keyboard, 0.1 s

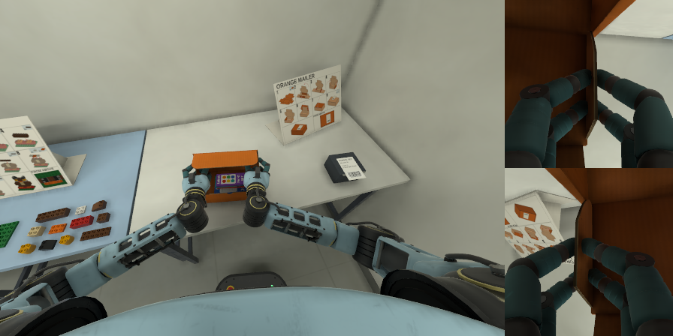R 17 503 387, 3 30 95, -100 -7 6, 0, tips 18 -13 130, 19 -1 128, -19 5 130, -19 -8 131. L -200 503 369, -19 29 94, -97 7 -22, 0, tips 18 9 130, 19 -3 129, -19 -6 130, -19 7 130. Base. Head -4 54. Camera 654, 0 81 59, 100 0 0

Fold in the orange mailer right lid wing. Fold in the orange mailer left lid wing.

R> f9 s5 i5 L> f8 s5 i5 j1
